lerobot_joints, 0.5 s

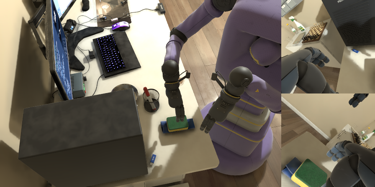R joints 12 36 -13 114 51 -69 -17, 451 -244 124, 6 5 -100, 75 66 8, 83, tips 17 -9 104, 26 90 107, 7 90 107. L joints 55 -13 -48 89 8 -107 54, 493 -84 267, -10 -9 -99, -99 0 10, 83, tips 17 11 104, 26 -92 107, 7 -92 107. Torso joints 363. Camera 982 3 1095, -44 -37 -82, -57 82 -7
{"right_j1.pos": 12.4, "right_j2.pos": 36.0, "right_j3.pos": -13.1, "right_j4.pos": 113.8, "right_j5.pos": 50.6, "right_j6.pos": -68.5, "right_j7.pos": -16.6, "right_grip.pos": 100, "right_thumb_x.pos": 16.9, "right_thumb_y.pos": -9.2, "right_thumb_z.pos": 104.4, "right_index_x.pos": 26.3, "right_index_y.pos": 90.1, "right_index_z.pos": 106.6, "right_middle_x.pos": 7.2, "right_middle_y.pos": 90.1, "right_middle_z.pos": 106.6, "left_j1.pos": 54.6, "left_j2.pos": -13.0, "left_j3.pos": -47.5, "left_j4.pos": 88.8, "left_j5.pos": 8.1, "left_j6.pos": -107.2, "left_j7.pos": 54.3, "left_grip.pos": 100, "left_thumb_x.pos": 16.8, "left_thumb_y.pos": 10.8, "left_thumb_z.pos": 104.2, "left_index_x.pos": 26.3, "left_index_y.pos": -91.8, "left_index_z.pos": 106.6, "left_middle_x.pos": 7.2, "left_middle_y.pos": -91.8, "left_middle_z.pos": 106.6, "t1.pos": 362.7}

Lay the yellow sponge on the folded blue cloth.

{"right_j1.pos": 9.2, "right_j2.pos": 38.9, "right_j3.pos": -8.4, "right_j4.pos": 119.1, "right_j5.pos": 54.7, "right_j6.pos": -67.5, "right_j7.pos": -15.9, "right_grip.pos": 100, "right_thumb_x.pos": 16.7, "right_thumb_y.pos": -9.6, "right_thumb_z.pos": 104.2, "right_index_x.pos": 26.3, "right_index_y.pos": 90.5, "right_index_z.pos": 106.5, "right_middle_x.pos": 7.2, "right_middle_y.pos": 90.5, "right_middle_z.pos": 106.5, "left_j1.pos": 54.6, "left_j2.pos": -12.9, "left_j3.pos": -47.5, "left_j4.pos": 88.8, "left_j5.pos": 8.2, "left_j6.pos": -107.2, "left_j7.pos": 54.2, "left_grip.pos": 100, "left_thumb_x.pos": 16.8, "left_thumb_y.pos": 10.8, "left_thumb_z.pos": 104.2, "left_index_x.pos": 26.3, "left_index_y.pos": -91.8, "left_index_z.pos": 106.6, "left_middle_x.pos": 7.2, "left_middle_y.pos": -91.8, "left_middle_z.pos": 106.6, "t1.pos": 362.7}
